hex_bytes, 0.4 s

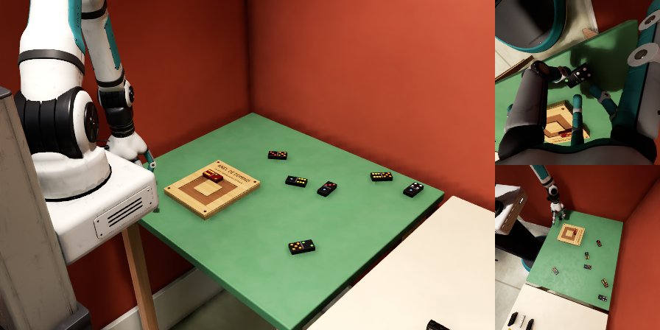R -333 733 1098, 1 100 0, 54 0 84, 44, tips 0 -30 146, 113 -36 129, 17 24 146, -17 24 146, -113 -36 129. Base. Camera 1535, -2 53 85, 100 3 0

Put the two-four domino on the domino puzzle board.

7FD8118CC81F80A81DB92800800800800800800800800800800800800800800800800800800
